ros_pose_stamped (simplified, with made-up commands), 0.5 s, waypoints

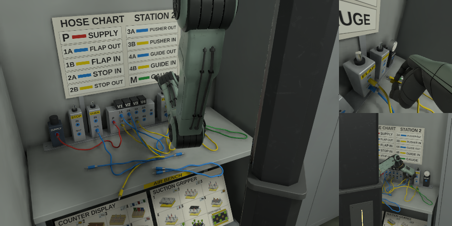R 297 -568 90, 26 -21 -94, -61 -79 0, 0, tips 23 42 128, 25 66 131, 8 55 74, -14 52 66. Base. Camera -57 642 733, 28 -84 -46, -95 -32 0
pose: {position: {x: 0.2971, y: -0.5683, z: 0.0904}, orientation: {x: 0.932, y: -0.320, z: 0.161, w: 0.057}}
gripper: {position: 0.0000}
thumb: {thumb_x: 0.0226, thumb_y: 0.0425, thumb_z: 0.1282}
index: {index_x: 0.0247, index_y: 0.0662, index_z: 0.1307}
middle: {middle_x: 0.0081, middle_y: 0.0549, middle_z: 0.0741}
ring: {ring_x: -0.0136, ring_y: 0.0520, ring_z: 0.0658}
base: {forward: 0.0000, left: 0.0000, turn_left: 0.000}

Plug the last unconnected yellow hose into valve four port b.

pose: {position: {x: 0.3761, y: -0.4892, z: 0.1104}, orientation: {x: 0.907, y: -0.382, z: 0.174, w: -0.046}}
thumb: {thumb_x: 0.0267, thumb_y: 0.0685, thumb_z: 0.1122}
index: {index_x: 0.0307, index_y: 0.0421, index_z: 0.1137}
middle: {middle_x: 0.0081, middle_y: 0.0539, middle_z: 0.0753}
ring: {ring_x: -0.0135, ring_y: 0.0518, ring_z: 0.0659}
base: {forward: 0.0005, left: 0.0000, turn_left: 0.000}
